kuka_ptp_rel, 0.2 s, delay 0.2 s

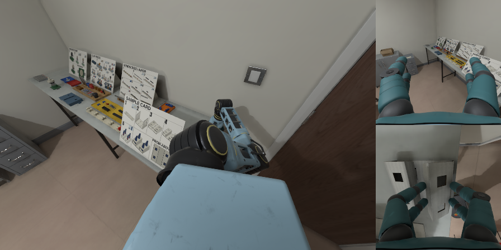R joints -46 18 81 92 -126 91 -46, 4 -652 46, 12 -6 -99, -91 39 -14, 42, tips 19 -30 131, 19 29 131, -19 29 131, -19 -29 131. L joints 35 82 -9 134 -73 27 -96, 453 141 517, 62 -78 -7, -78 -62 -6, 112, tips 19 66 131, 19 -66 131, -19 -66 131, -19 66 131. Torso joints 757. Base. Head -80 44. Camera 65 -80 641, 13 -71 -70, -98 -18 0

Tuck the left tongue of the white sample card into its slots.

R: PTP_REL {A1 -0.20, A2 1.69, A3 -1.67, A4 -1.09, A5 -1.14, A6 1.22, A7 1.33}
R: GRIP(40.4)
R: SET_ring({ring_x 0.0, ring_y 0.3, ring_z 1.0})
